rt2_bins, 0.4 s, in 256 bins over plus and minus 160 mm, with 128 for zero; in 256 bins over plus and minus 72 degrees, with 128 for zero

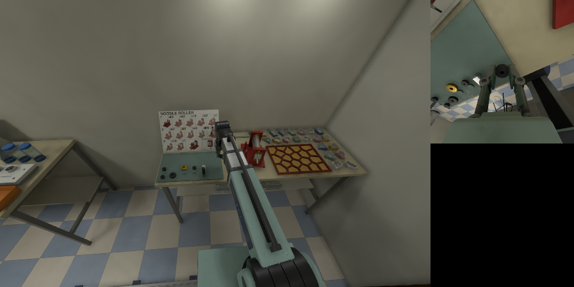R 641 90 97, 0 0 -100, -49 -87 0, 25. Base. Camera 37 165 791, 72 -5 -69, -6 -100 0

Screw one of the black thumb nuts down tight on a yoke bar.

0 129 82 166 128 128 128 215 128 128 128
